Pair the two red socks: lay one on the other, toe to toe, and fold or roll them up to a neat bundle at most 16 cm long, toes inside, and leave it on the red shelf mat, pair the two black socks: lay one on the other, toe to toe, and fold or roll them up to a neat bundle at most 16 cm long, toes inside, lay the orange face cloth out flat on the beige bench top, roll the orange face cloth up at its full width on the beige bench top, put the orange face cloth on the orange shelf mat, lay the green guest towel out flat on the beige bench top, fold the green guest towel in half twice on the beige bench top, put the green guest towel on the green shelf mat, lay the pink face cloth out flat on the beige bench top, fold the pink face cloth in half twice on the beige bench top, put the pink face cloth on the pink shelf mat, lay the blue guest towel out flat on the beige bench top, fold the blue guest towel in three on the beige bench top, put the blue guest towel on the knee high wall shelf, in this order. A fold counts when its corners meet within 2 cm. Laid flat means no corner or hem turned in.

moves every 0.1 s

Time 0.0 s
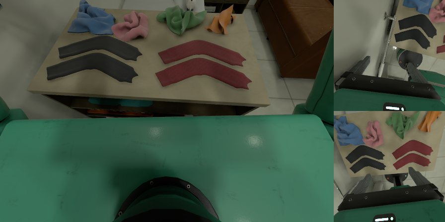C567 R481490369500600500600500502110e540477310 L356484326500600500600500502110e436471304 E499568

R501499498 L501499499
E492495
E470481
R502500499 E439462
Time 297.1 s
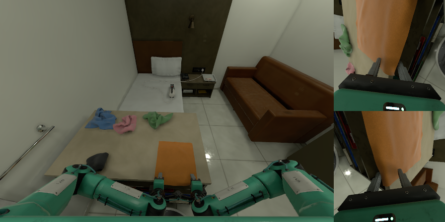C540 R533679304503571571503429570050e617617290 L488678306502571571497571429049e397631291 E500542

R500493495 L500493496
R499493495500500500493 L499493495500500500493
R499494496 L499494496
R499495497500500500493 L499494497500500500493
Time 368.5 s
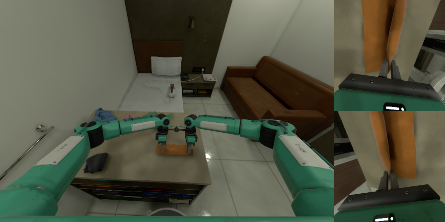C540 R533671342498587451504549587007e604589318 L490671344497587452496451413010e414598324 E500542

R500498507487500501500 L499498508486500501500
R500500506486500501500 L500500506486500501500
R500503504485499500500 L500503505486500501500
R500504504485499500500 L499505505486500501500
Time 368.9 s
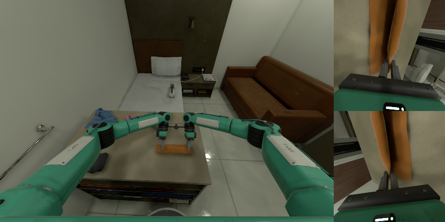C540 R533672346497575434503566575007e595593321 L490672348496575434496433425010e426601325 E500542

R500503504486500500500 L499504504487500501500
R500502502492500500500 L500502501492500500500
R500500499498500500500 L500500499497500500500
R500499498500500500500
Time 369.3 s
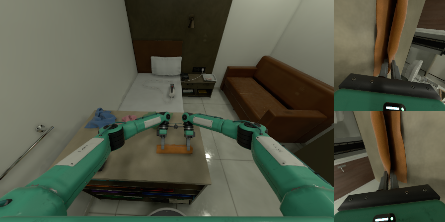C541 R533673347496565424503576565007e587597321 L490673349496565424497424435010e436603324 E500542

L499499498
R499499499
hold
hold
hold
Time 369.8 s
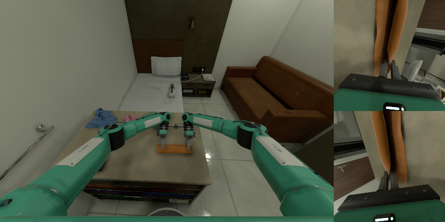C540 R533673347496565424503576565007e587597322 L490673349496565424497424435010e436603324 E500542

R500499500505500500500e504493502 L499499499506500500500
R500499501511500500503 L500499500511500499504e482493503
R500498501513500499500 L499499500513500499500
R500499500513500499506 L499499500513500499500
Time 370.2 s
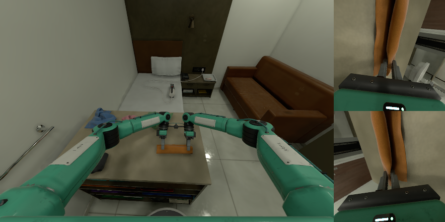C540 R533673347497574433503567574010e593593321 L490673349496574433496433426014e428600325 E500542

R499499501514500500500 L500499501513500499500
R500499502514500500505 L500499502514500499506
R500499502514500499500 L500500502515500499500
R500500502515500499507 L499500502515500499507
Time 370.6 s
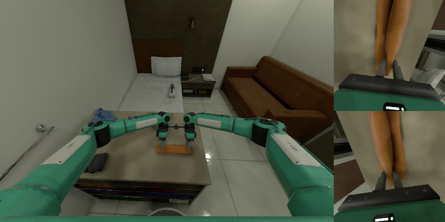C540 R533673348498587450504550587020e600590320 L490673350497587451495450413020e419598325 E500542

R500500503517500499500 L499499503516500500500
R500499503517500499507 L500499503517500500507e485491501
R500499503517500500500 L500499503517500499500e485491501
R500499503517500500503 L500499503517500499503
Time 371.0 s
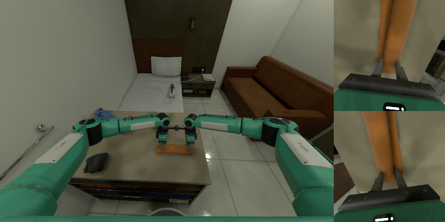C540 R533673350499596473504527596034e607586318 L490673352498596473495473404034e412594325 E500542

R499498502516500499500 L500499503516500499500
R500499501515500499503e507493498 L500498502515500499503
R500499501514500500500 L499498501514500499500
R500499501513500500500 L500499500513500499500
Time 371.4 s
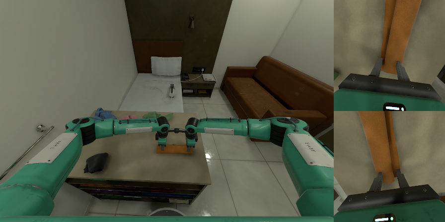C540 R533673351500600496504504600040e612583316 L490673353499600496495496400040e407593325 E500542

R499501500 L500502500
R499503499502500500500 L500504500502500500500
R500503500
R500500499 L499500499
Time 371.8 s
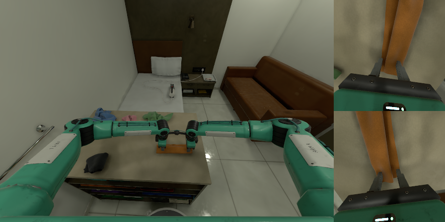C540 R533674352500600503504497600040e612584315 L490674354499600503495503400040e406593324 E500542

R500494499 L499493498
R499488498501500500506 L499487498501500500506
R499484497 L500483498
R500484496 L500484495
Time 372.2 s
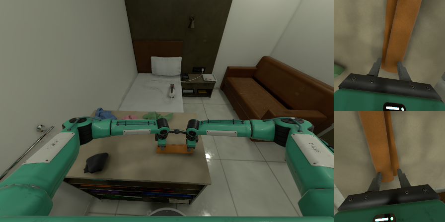C540 R533670351500600503504497600046e614582315 L490670354499600504495503400046e405591325 E500542

R499490490 L499490489
R499496485 L499497486
R499499488 L499500489
hold
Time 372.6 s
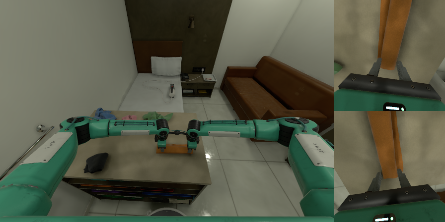C540 R533668347500600504504496600046e615581314 L490667349499600504495504400046e403591324 E500542

hold
hold
L500499499
R499500499500500500519 L500499499500500500519
